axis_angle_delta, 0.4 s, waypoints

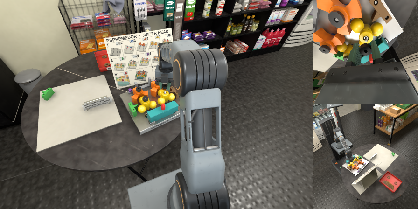R 546 -100 148, 0 0 -100, -50 -87 0, 28. Base. Head -20 49. Camera 14 140 665, 62 -23 -75, -34 -94 0

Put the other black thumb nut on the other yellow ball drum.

position: 0.0 -0.1 -1.5; rotation: -0.05 0.01 1.00 2.4; gripper: 0.0
